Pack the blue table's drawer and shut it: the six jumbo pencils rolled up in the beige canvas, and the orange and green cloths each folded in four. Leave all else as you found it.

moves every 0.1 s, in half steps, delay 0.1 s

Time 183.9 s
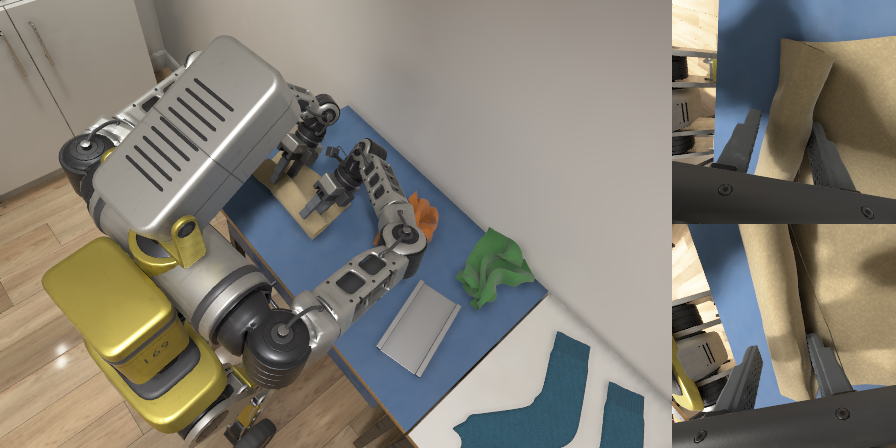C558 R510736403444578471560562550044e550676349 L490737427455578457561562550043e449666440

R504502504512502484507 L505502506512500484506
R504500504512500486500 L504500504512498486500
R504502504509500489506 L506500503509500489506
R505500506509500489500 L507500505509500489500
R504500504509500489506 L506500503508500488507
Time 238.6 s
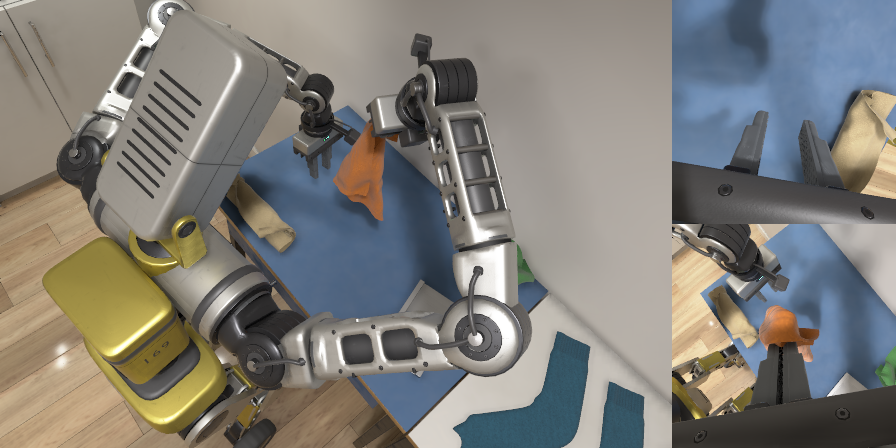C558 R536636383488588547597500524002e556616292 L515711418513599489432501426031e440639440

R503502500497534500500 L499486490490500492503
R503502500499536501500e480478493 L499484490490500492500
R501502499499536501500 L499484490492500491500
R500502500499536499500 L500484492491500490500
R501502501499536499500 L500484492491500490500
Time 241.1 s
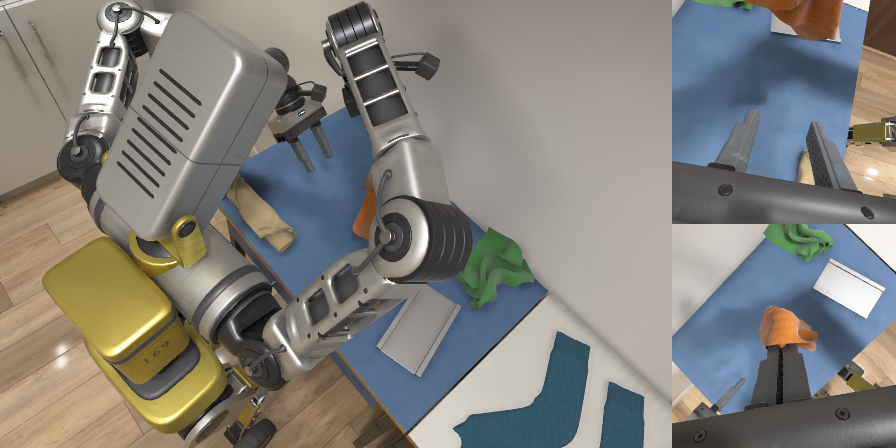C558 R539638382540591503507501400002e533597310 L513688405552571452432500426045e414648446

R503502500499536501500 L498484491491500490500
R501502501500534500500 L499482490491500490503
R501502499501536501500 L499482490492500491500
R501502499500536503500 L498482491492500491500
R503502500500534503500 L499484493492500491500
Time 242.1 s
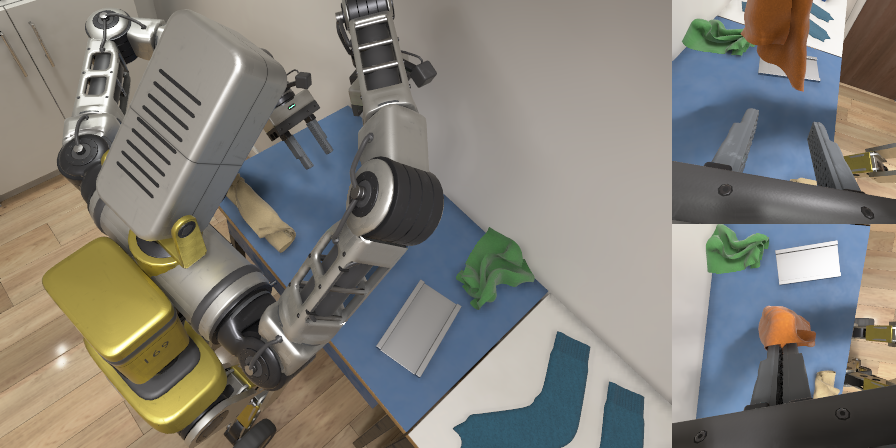C558 R540640382532593481449500414002e528597321 L513679400562554443433500426048e408653447

R500500500500506500500 L499496499
hold
R500500500 L500500500
hold
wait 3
L512498495499500499500
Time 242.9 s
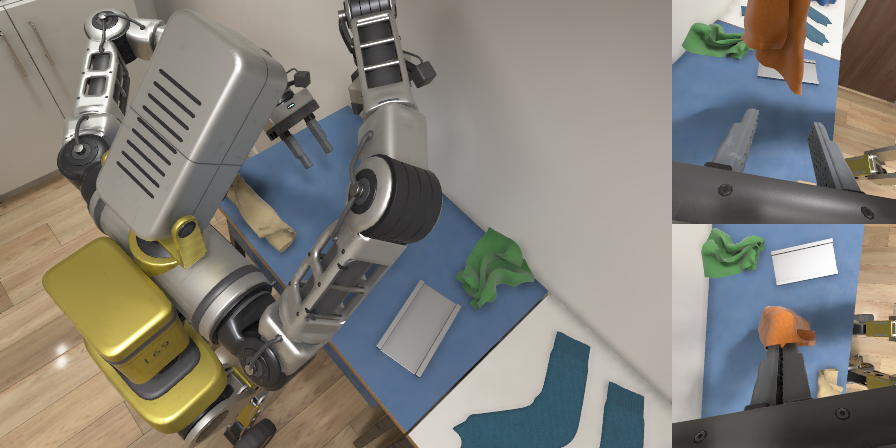C558 R540640382532593480446500416002e527597321 L513678400563553443433500426048e408653447

L523496490496500496497
L539494486495500494500
L550490481492500491496e545502502
L556488478491500490500e550504501
L555490480492500491500
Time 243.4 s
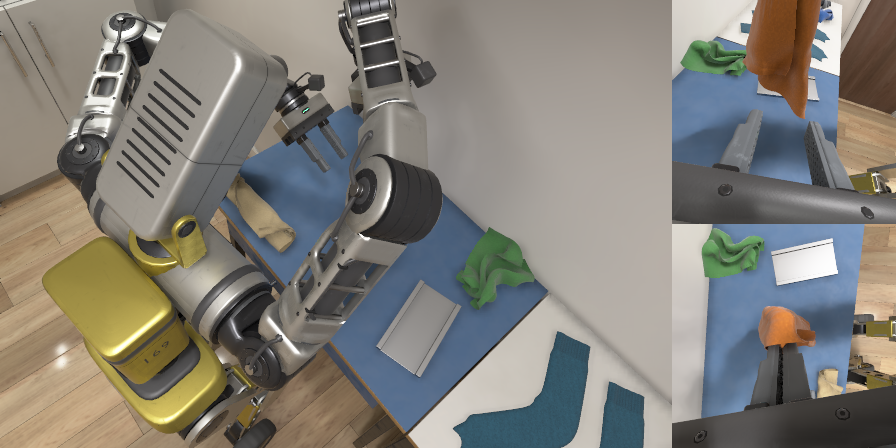C558 R540640382532593480446500416002e527597321 L522677396565547440433500426041e415654447

L542492483493500493500
L527494489496500496500
L514496495497500497500
hold
hold
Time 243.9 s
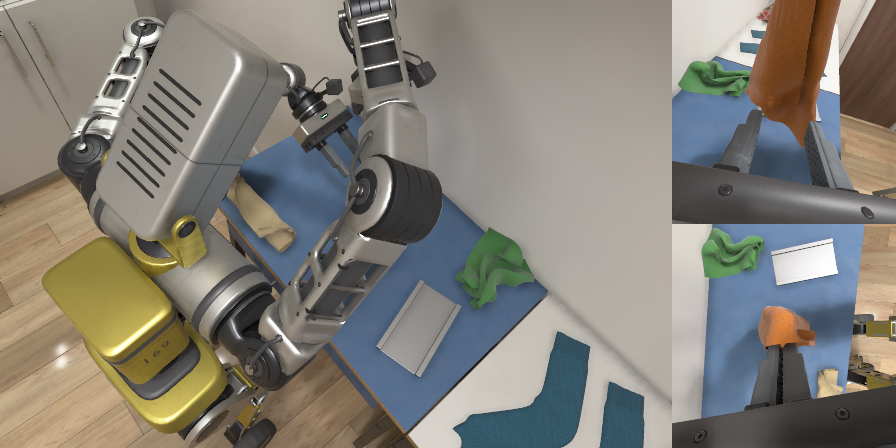C558 R540640382532593480446500416002e527597321 L531675393567541438432500426041e424656447

hold
L500500497500494500500
L502500496500486500496
L503500494501478501500
L506498492501472501500
L506498492500472500500
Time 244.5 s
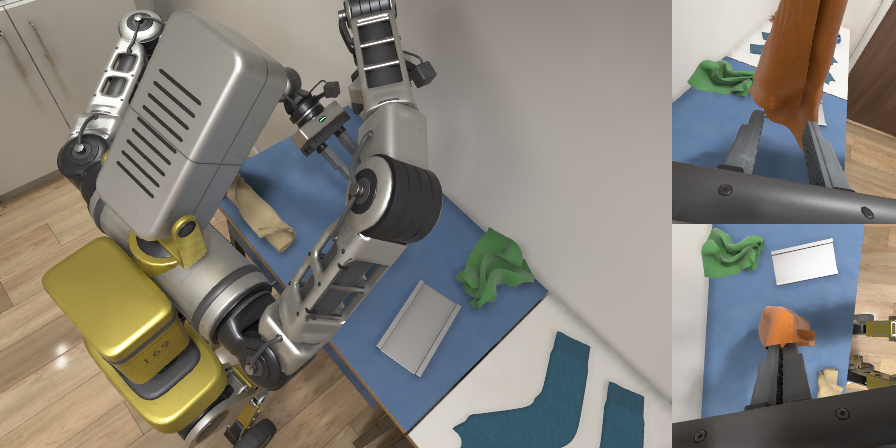C558 R540640382532593480446500416002e527597321 L531675392573541445440500420037e423650447

L505498487499476499500
L502498487499478499497e526344422
L502498490500474500500e539332386
L503496497501468501500e544360373
L504496502501464501500
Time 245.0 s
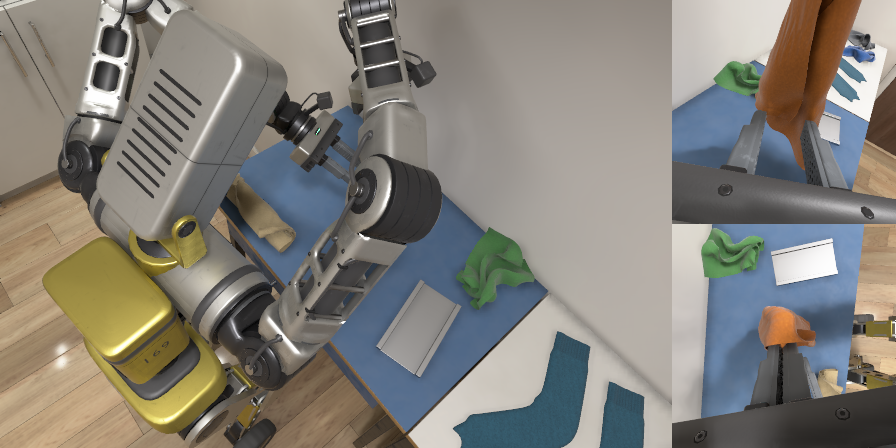C558 R540640382532593480446500416002e527597321 L532675389585541467464500407034e431608423

L504498499500466500497
L504500496500466500500e536452400
L503500494500468500500e528468415
L500500494500476500500
L500500497500484500500e510488458
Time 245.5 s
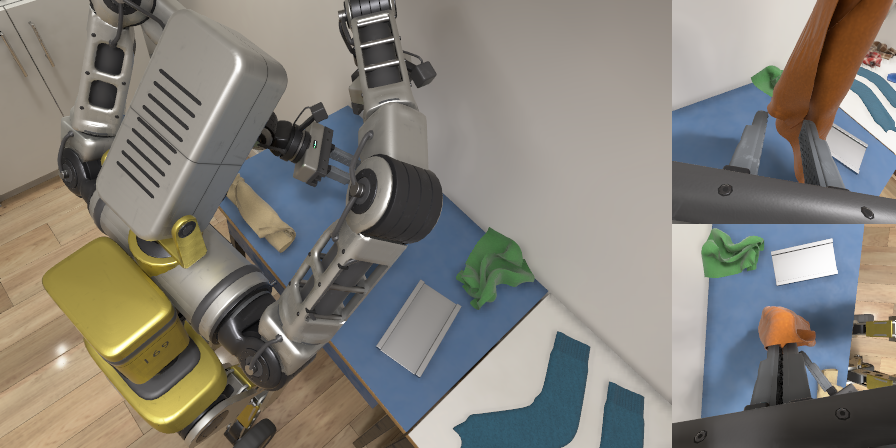C558 R540640382532593480446500416002e527597321 L533674388591541494494500400031e439595397

hold
hold
L500500497503500500500
L500500497506502500500e501500499
L500502497511506501500e501502504
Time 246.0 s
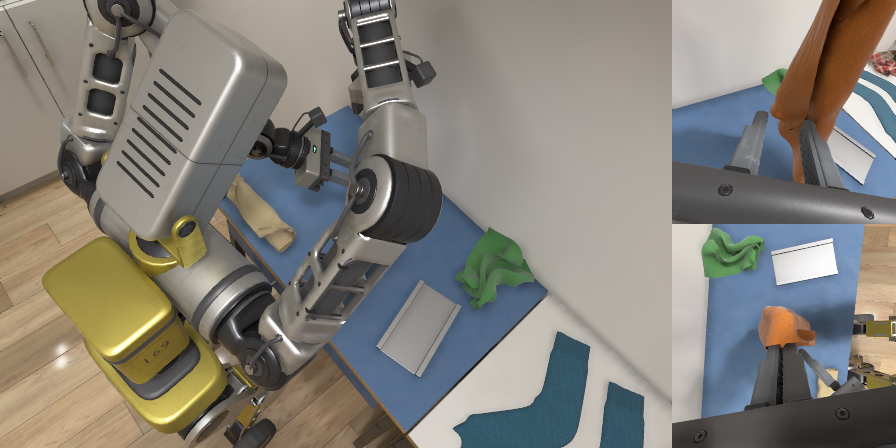C558 R540640382532593480446500416002e527597321 L533674388591541499499500400031e440594394

L501504499518508499500e503502503
L503504494526512498500e507502499
L505504493528512501500e506502497
L503504494528512501500e506502497
L507506496521510500500
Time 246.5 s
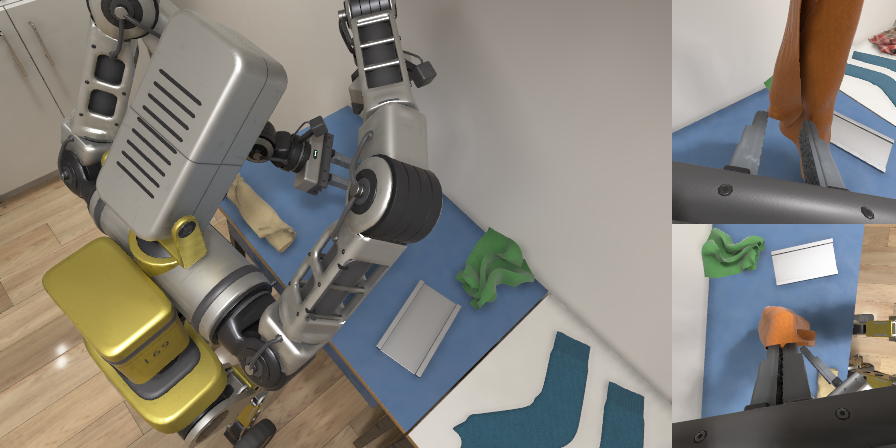C558 R540640382532593480446500416002e527597321 L534675386591541500490522403031e441595394

L514508495513508499500e518508502
L521510497507504499500e522514515
L524512500e522516521
L520510501e518516519
L514506501e511510515
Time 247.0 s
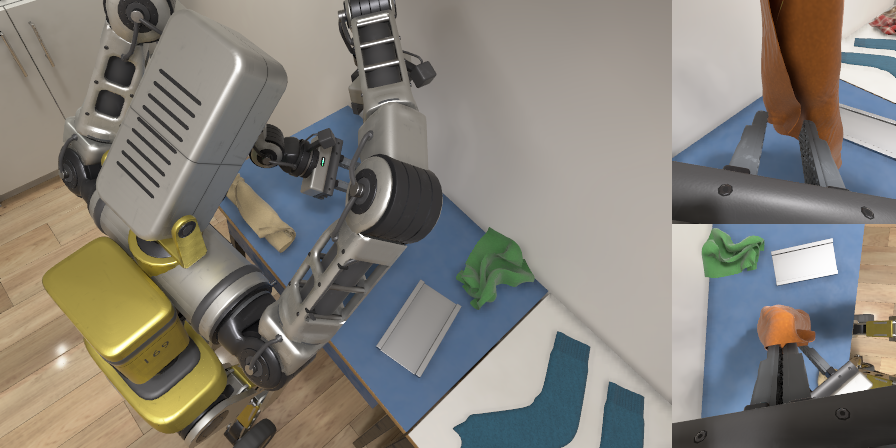C558 R540640382532593480446500416002e527597321 L539678386591540499485531406031e447598397

Le505506509
hold
L500500500
hold
L500500500500500500497
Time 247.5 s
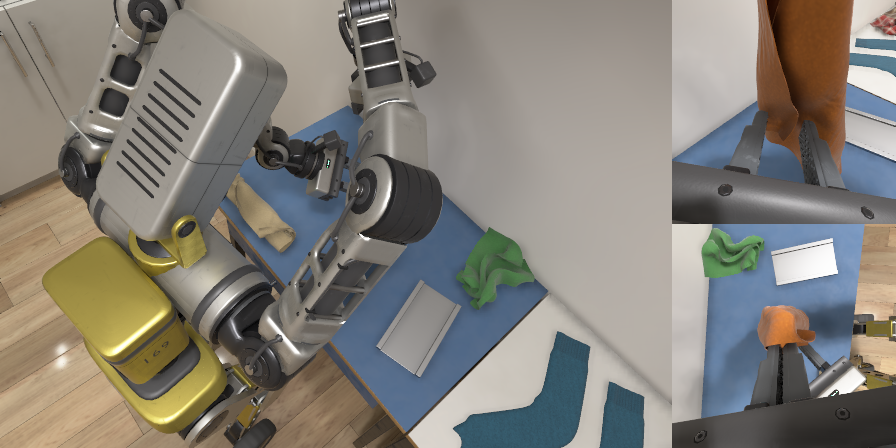C558 R540640382532593480446500416002e527597321 L540678386592540499485531406031e447599398

hold
hold
L500500500500500500492
hold
L500500500500500500490
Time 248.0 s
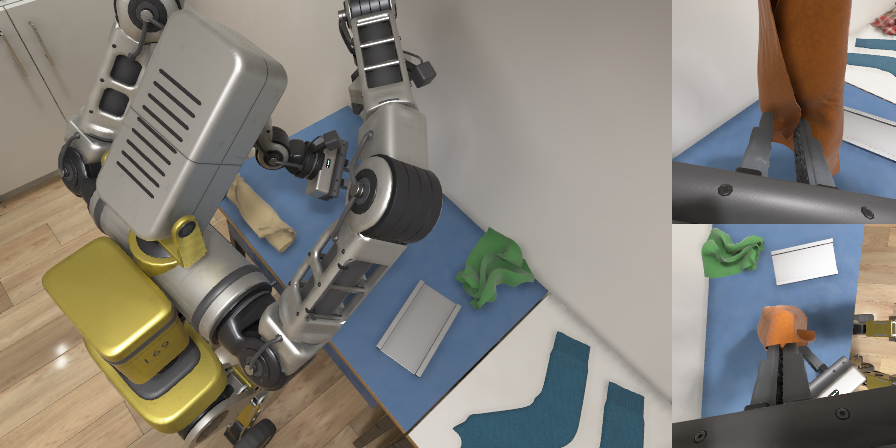C558 R540640382532593480446500416002e527597321 L540678386592540499485531406020e447599398

hold
hold
hold
L500500500500500500495
L500500500500500500495
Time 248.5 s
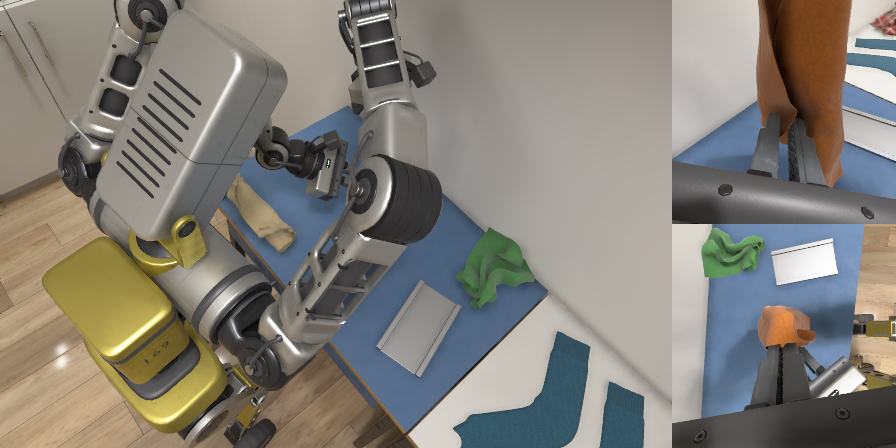C558 R540640382532593480446500416002e527597321 L540678386592540499485531406002e447599398

hold
hold
hold
hold
hold
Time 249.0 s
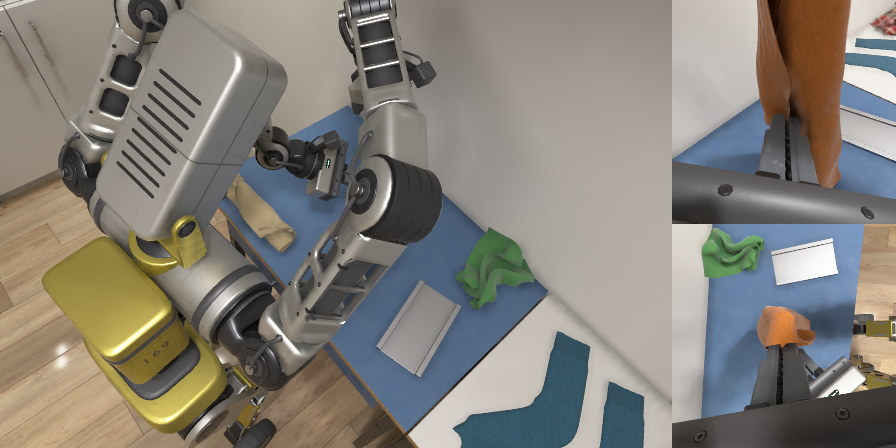C558 R540640382532593480446500416002e527597321 L540678386592540499485531406002e447599398

hold
hold
hold
hold
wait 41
R500500500500498500500 L497500503501500501500e495502510
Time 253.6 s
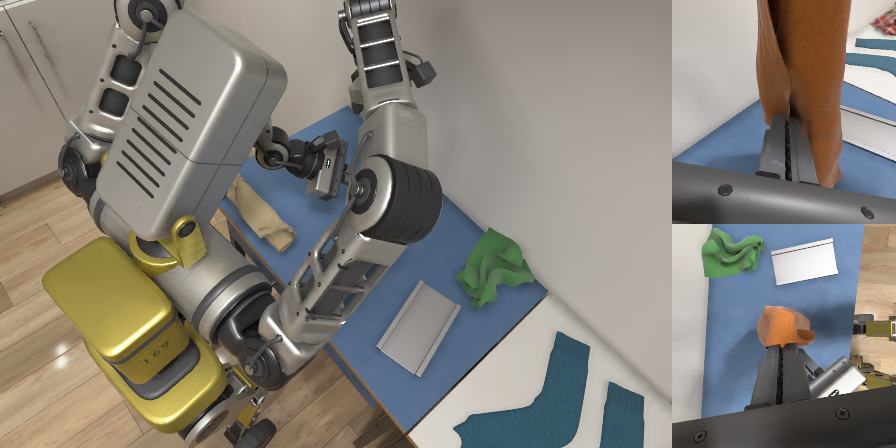C558 R540640382532593480446500416002e527597321 L540678386592540499485531406002e447599398

R500502500501492501500 L493500507500502503500e488504522
R499504501501484504500 L487500515500504506500e477504534
R496504501503476506500 L479500522501504507500e470504535
R496506504503470506500 L473500527501506507500e463502534
R497508503504468507500 L473498530501506510500e458502531
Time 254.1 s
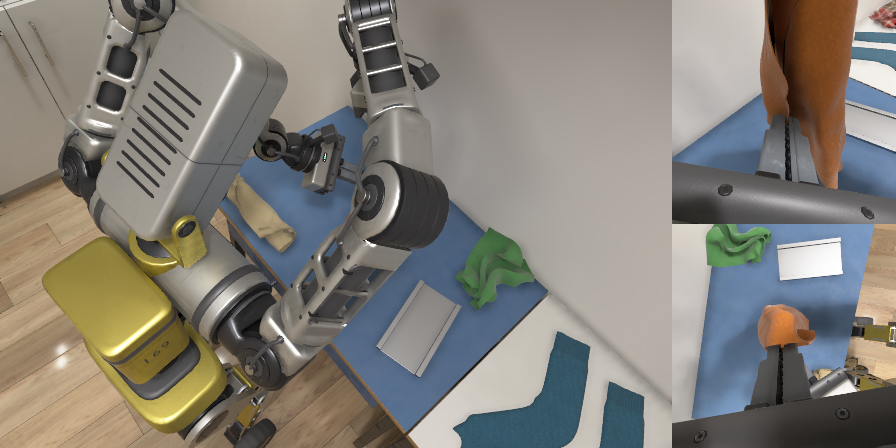C558 R539641382531594486460500409002e530597318 L536678390590544497481531407002e441599407

R496510504502466509500 L472496531501506510500e455502531
R496510504501466507500 L473496530501508510500e455502528
R494512505501466507500 L473496530501508510500e456504526
R493514507501464507500 L473496530501506510500
R494514505500464506500e515506489 L473494530501506510500
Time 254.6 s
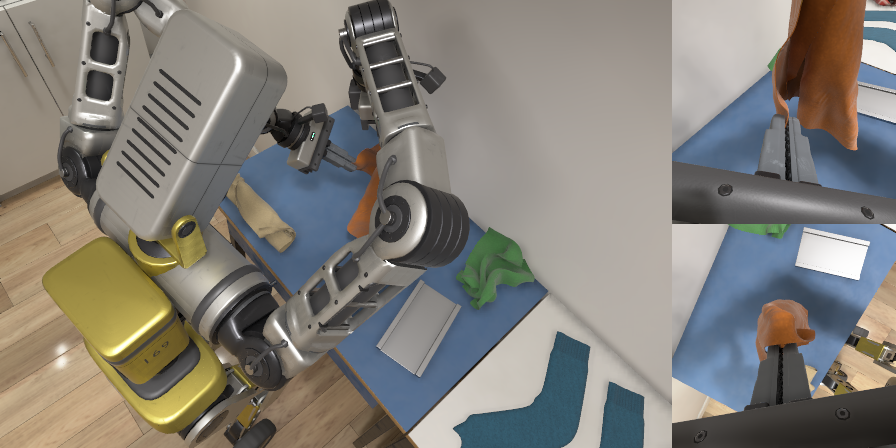C558 R538643383527596498491500400002e536599314 L529677398585552491472530409002e428600414

R493512507500466506500 L472492528501506510500
R493512507500466506500 L473492527501506510500
R493514507500466503500 L475494526501508510500
R491516508500464503500 L476494527501508510500
R490516509500464503500 L476492527502506509500
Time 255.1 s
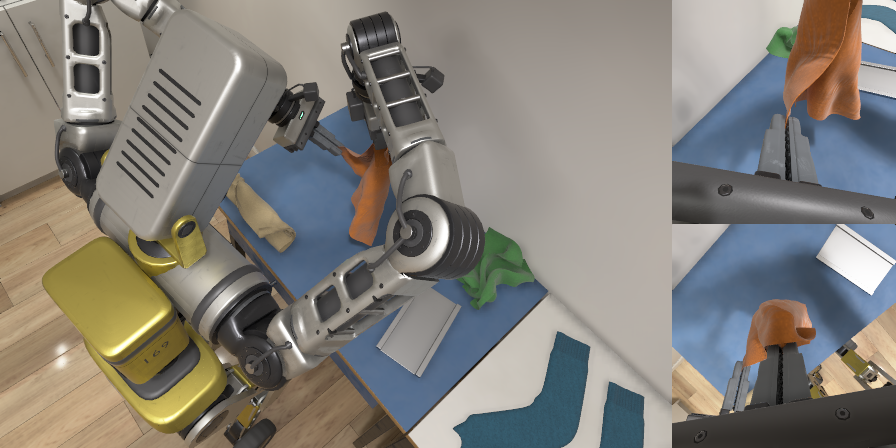C558 R536647385523597506525500403002e541602312 L521675406579560486463528411002e417603420

R491516511499466501500 L476490524501506510500
R491516511500466500500 L476490524501508510500
R488514511500464500500 L476492524501508510500
R488514511500464500500 L476492522501506510500e474518516
R490516512501466499500 L479492522501506510500e474522519
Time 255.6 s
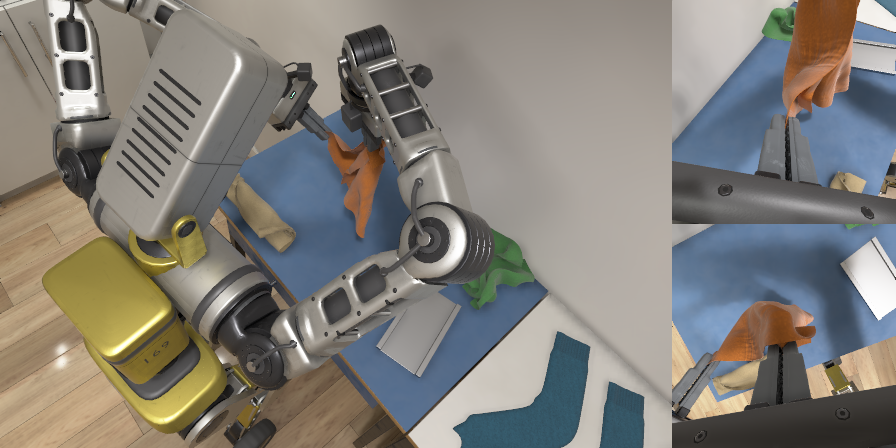C558 R533652388519597513556500417002e545605313 L514673413572567482455525414002e408607423

R490518512501466499500 L478492523500506508500e476522519
R488514514503464497500 L479492522501508510500e481524520
R487514512503464497500 L479492522501508510500e482524519
R488516514506466497500 L479492522501506510500e484524518
R488514514506466497500 L481492520501506510500e486524518
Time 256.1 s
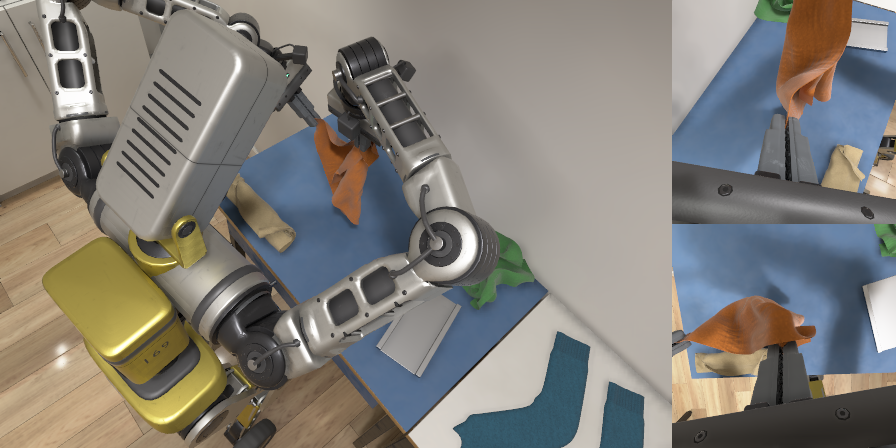C558 R530656392515597521581500441002e548609314 L508670419564574478447521418002e402613429

R488514514506466497500 L481492520501508510500e489524518
R487514515506466497500 L479494519501508510500e491524517
R485514516506466497500 L481494518501506510500e494520514
R487512515507466496500 L482494519502506509500e498514510
R485512513509464498500 L482494519502506509500e498512507
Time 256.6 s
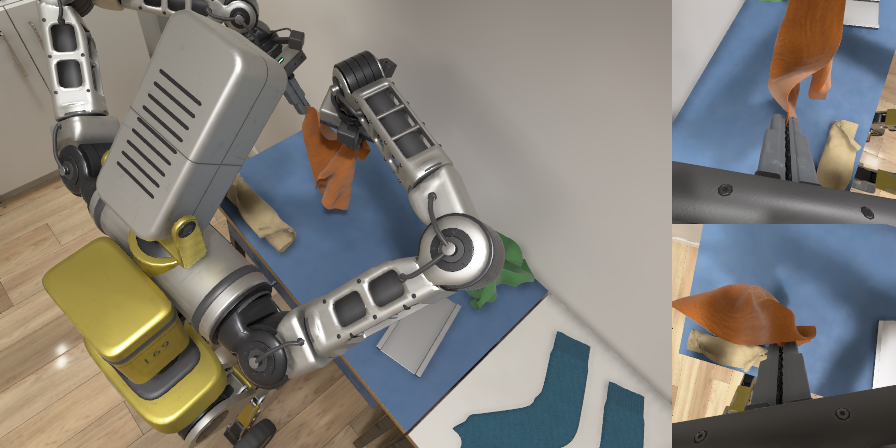C558 R526660396510595530595500470002e552613314 L503668424555579475440517421002e400619433

R485512516510466499500 L482496519501508510500e500512508
R485512516508466500500 L482496519500508508500e502510509
R487510515508466500500 L482496519500506508500e501508507
R487512515506466500500 L482496516501506510500e504510507
R484510515503464500500 L481498518501508510500e505508506
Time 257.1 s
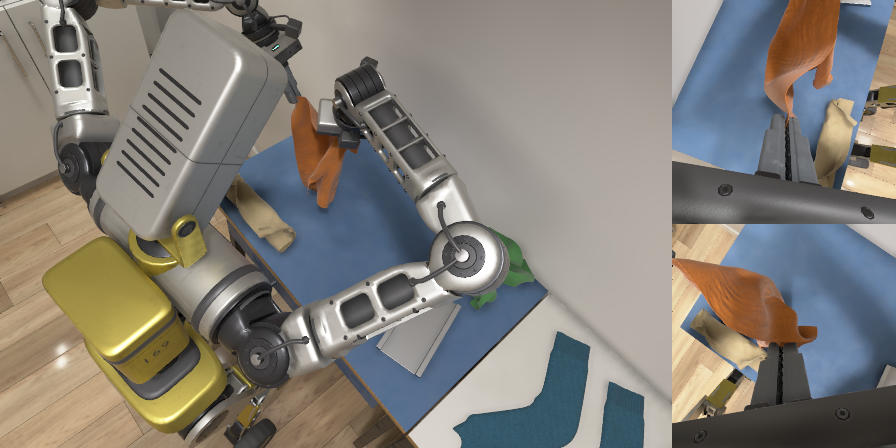C558 R522663400499592539600500503002e556618315 L497667430547584472434512426002e401622435

R482510516503464500500 L482498519501508510500e506504503
R484508518501466501500 L482498519501506510500
R485508516500466500500 L482498516501506510500
R485508516500464500500 L481500518501508510500
R484506518501464501500 L482500519501508510500
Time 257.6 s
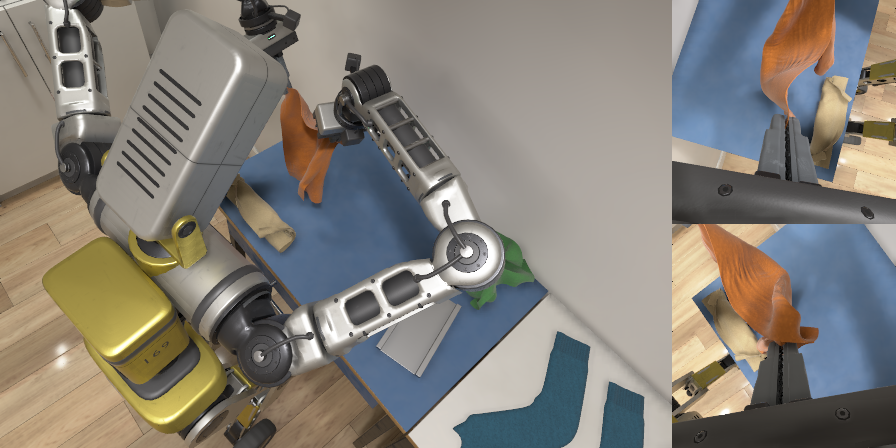C558 R517666405485592538593500536002e558624321 L492667435536588470428506431002e402623436

R485506516500466500500 L484500518501506510500
R485506513500468500500 L485502516502506509500e507510507
R487504512500474500500 L487504515501506507500e505514509
R492502510500482500500 L488502511500504506500
R496502504500488500500 L493500507501502504500
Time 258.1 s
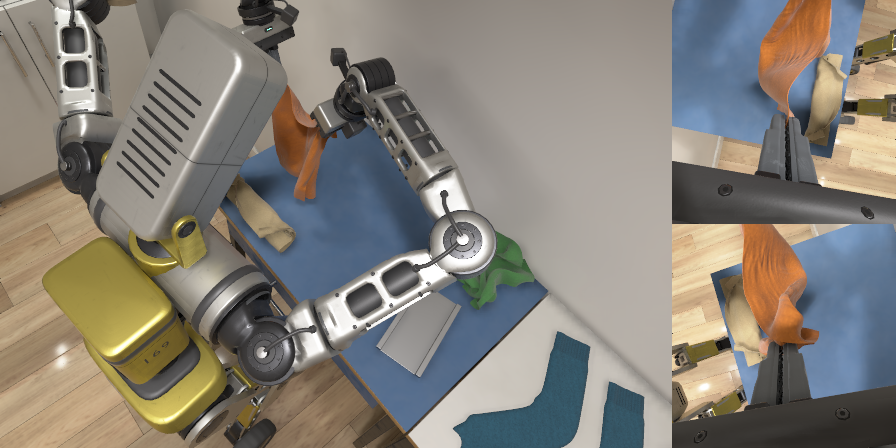C558 R514667409475591532580500560002e558628327 L488667439528591469424501435002e404624437

R496500501
hold
hold
hold
hold
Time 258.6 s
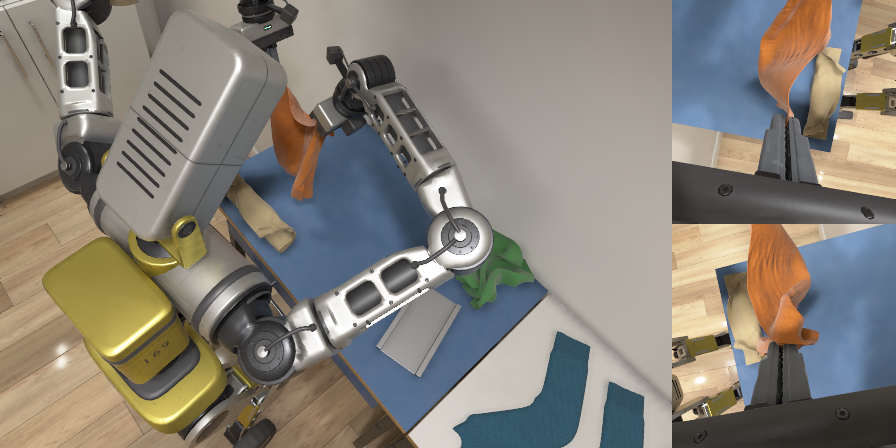C558 R513667409474591531576500564002e558629328 L487667440526591469424500435002e404624437

hold
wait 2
R503500494 L502500493
R506500486 L503500486
R510500472e510494472 L507500475
R513500458499498499500 L509502465501500501500
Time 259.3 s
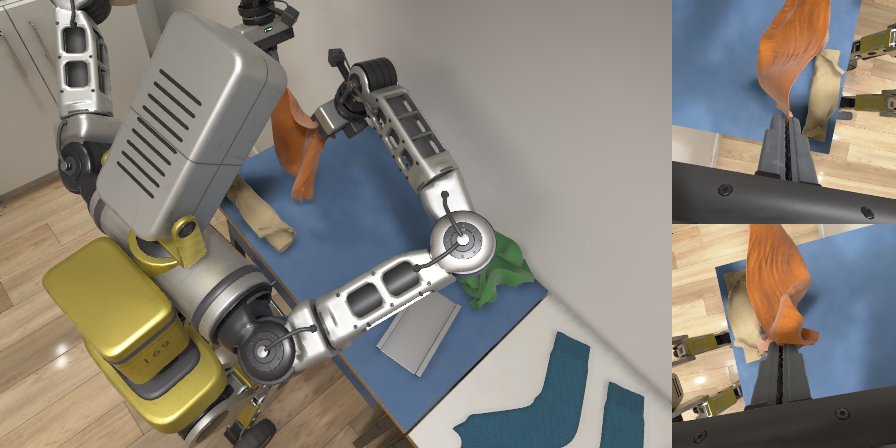C558 R514667406474591531577500564002e559628324 L488667437526592469424500435002e404624437

R518502448 L513502455
R518504443497500497500 L514502450501500501500
R520504441 L515504448501500501500
R520504441496500498500 L514504447501500501500
R521506440 L515506445501500501500
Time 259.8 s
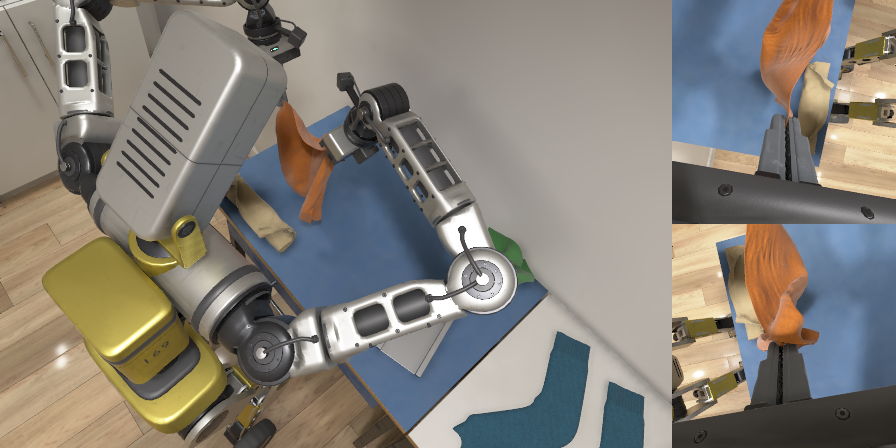C558 R520668391476592529577500564002e564630311 L492668423525593471424500435002e406621435

R518506440496500498500 L515506445501500501500e516478488
R518508440 L515506445503500503500
R517510441497498497500 L514508447
R517512441497498497500 L515512445501500501500
R515514443496500498500 L515516445503500500500
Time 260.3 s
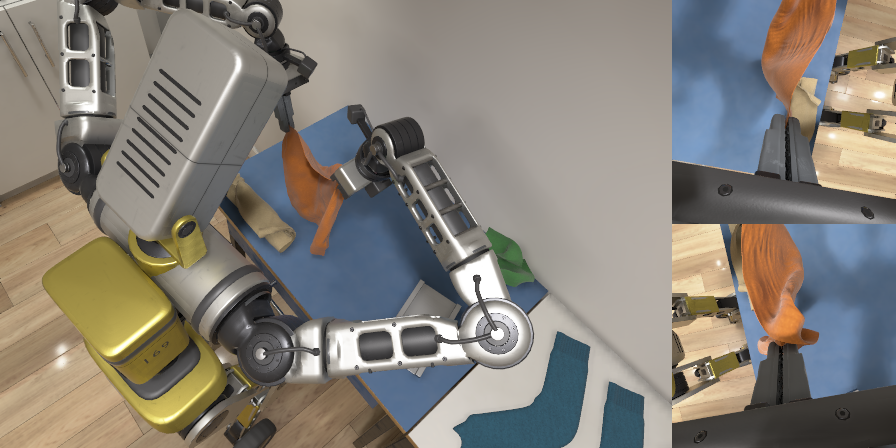C558 R525671374477594527576499565002e567634295 L496670408523594473424500435002e412615432

R517520444496500498500 L514520447504500502500
R519526450e498518448 L513524452503500503500
R523536471497500497500 L521534473503500503500
R529542496496500496500 L527542497503500503500e541498495
R533542516494500497500 L535544517503500503500
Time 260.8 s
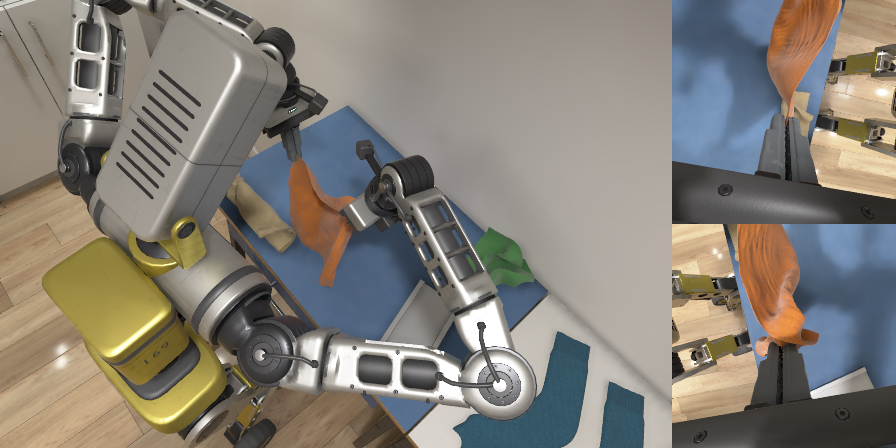C558 R530679364480595525576500565002e568640285 L501679398520595476424500435002e422613429

R538538527496500498500 L538540527
R538538530497500497500 L538538530501500501500
R537540531 L537538531
R537540531500500497500 L535538530503500500500
R535540530 L535540530
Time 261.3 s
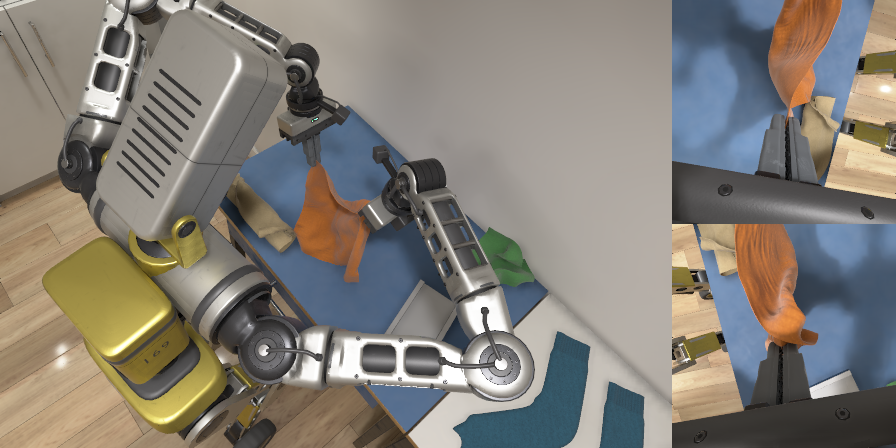C558 R540689371481596522576500565002e569643289 L511689406519596477424500435002e431617431

R535538530 L537540531503500500500
R537538531500500497500 L537540531503500497500
R537540531502500496500 L537538531503500497500e534522502
R535540530 L535538533
R537540529503500497500 L535540530501500499500
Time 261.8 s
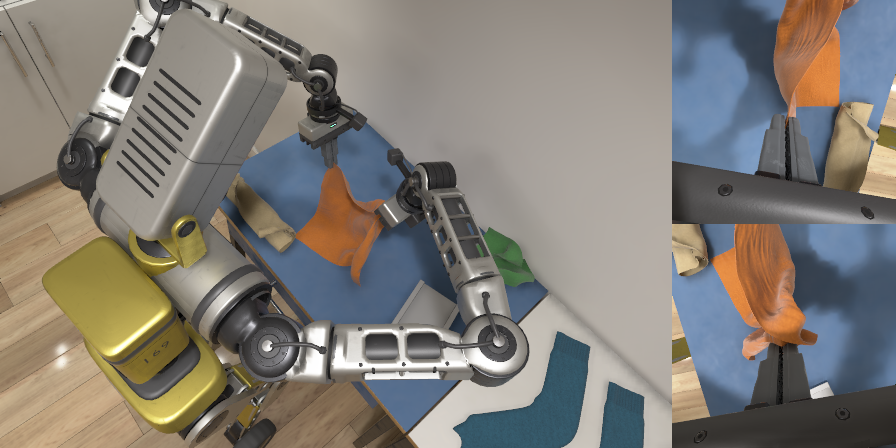C558 R551701381483596522576498565002e571648297 L522701415519596480424502435002e443626433

R537540531 L535542530503500497500
R535540530502500496500e500508527 L535542530503500497500
R534542528 L535542530503500497500
R534542528502500496500 L534542528506500497500
R534544528502500496500 L534542528
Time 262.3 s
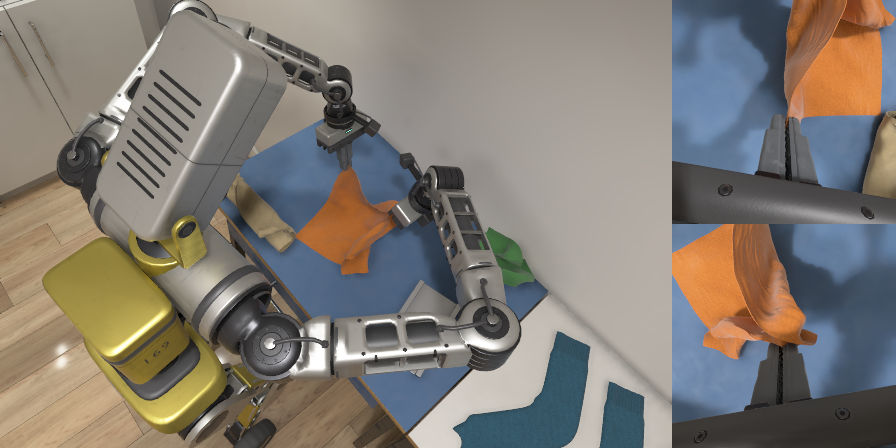C558 R561713389486596523576496565002e571652304 L532713423521596483424505436002e452636433

R533544530503500494500 L533544527504500496500
R534544528503500494500 L533544527504500496500
R533544527503500494500 L533544530504500496500
R533544527503500494500 L534544528504500496500
R534544528503500494500 L534544528504498496500
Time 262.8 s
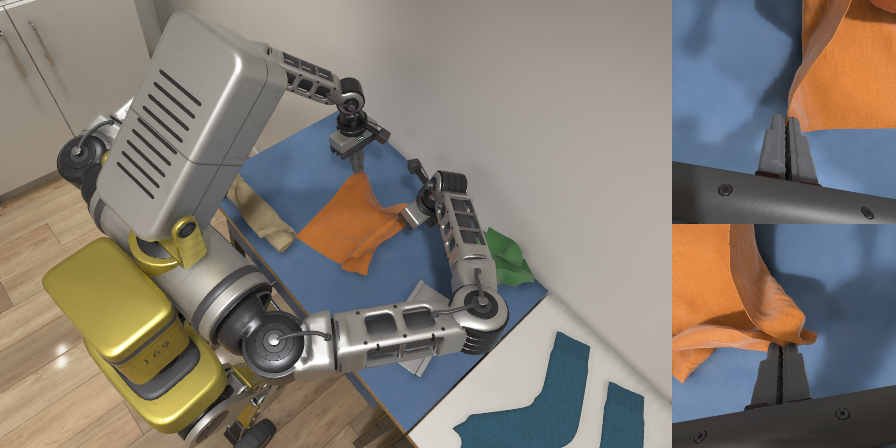C558 R570725397490596525576491565002e571658312 L541725431524596486424509436002e461648431

R534542528504500496500 L534542528504498496500
R530538527504500496500 L530538527504500496500
R526532522 L525534521
R519522515 L518524516503500497500
R511514509501500499500 L512514510
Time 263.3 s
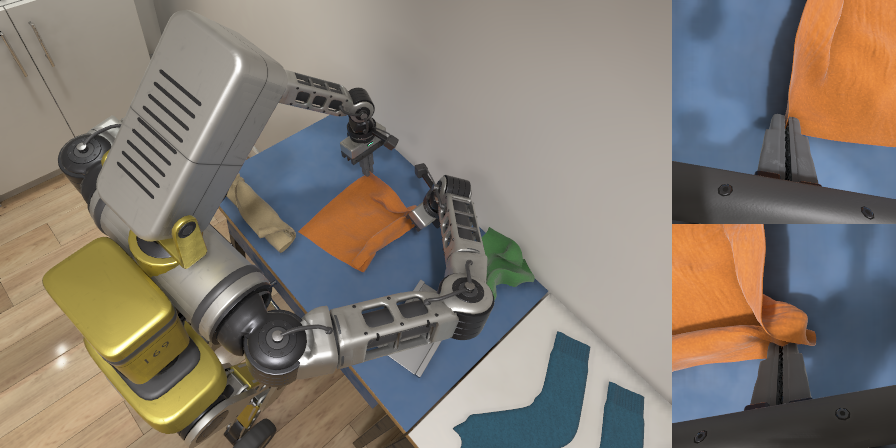C558 R578735403492596528576487564002e569664319 L549735438526596489424513436002e468660427

hold
hold
R500500500
hold
hold
hold
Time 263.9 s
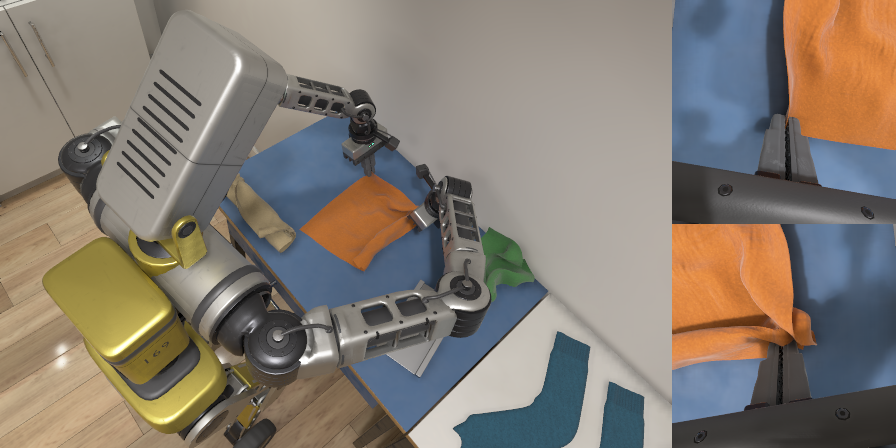C558 R579736404493596528575486564002e569665320 L549735438527596489424514436002e468661426

R500500500501500499510
R500500500501500499506
R500498500500500500506
hold
R501494499500500500511
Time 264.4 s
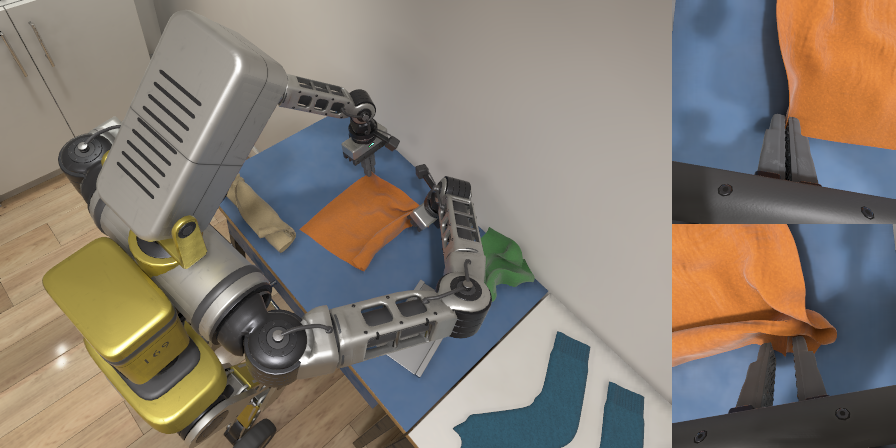C558 R578735404493596529575486564018e569664319 L549735438527596489424514436002e468661426

R504484496
R505472490497500500503
R504458480492502500500
R500448470484502501500
R495448462477500502500
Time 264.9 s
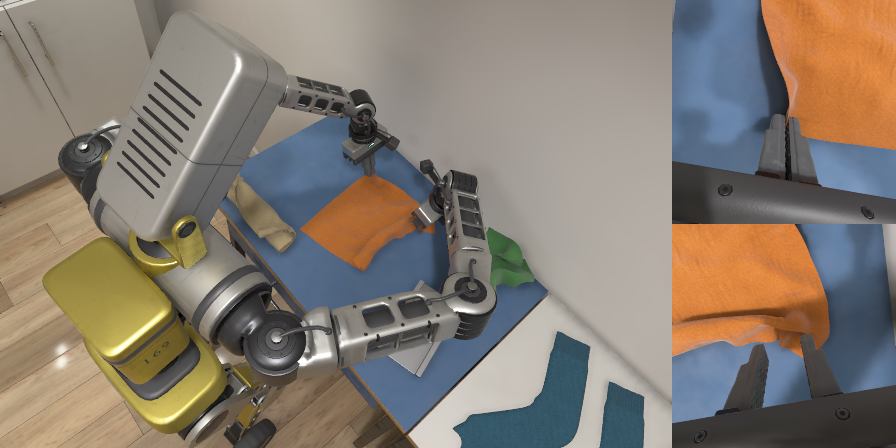C558 R579726400494597523576490564032e570659317 L549735438527596489424514436002e468661426

R493456460476500500500e497462503
R494468470482500501500
R497478481487502501500
hold
R499498499
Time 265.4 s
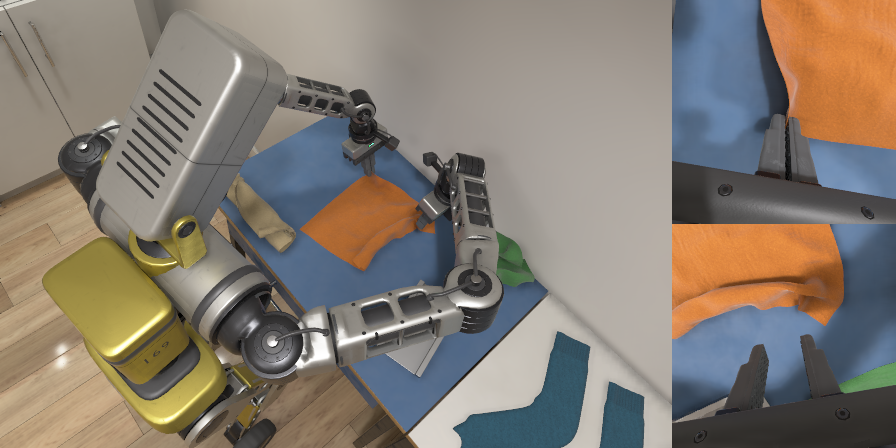C558 R578718393493599508577500564032e569653318 L549735438527596489424514436002e468661426

hold
hold
R503504503500494500500
R507510507499486499500
R511516512497478497500
R515520513499472496500
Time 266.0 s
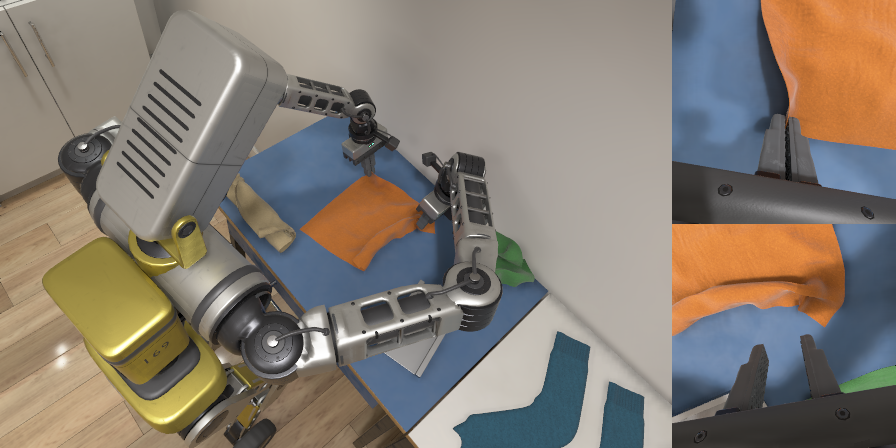C558 R579720394493600507572500570032e569654321 L549735438527596489424514436002e468661426

R515522513499470496500
R515522513499470496500
R515520516499470496500
R516522515499470496500
R516522515499468496500
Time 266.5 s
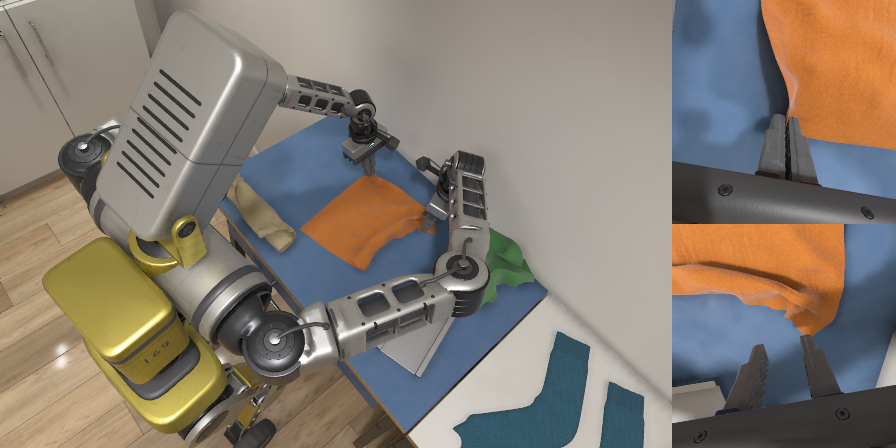C558 R583726398495600504549499587032e566659328 L549735438527596489424514436002e468661426

R516522515497468497500
R515520516499470496500
R515520516499470496500
R516520515499470496500
R513522515499470496500
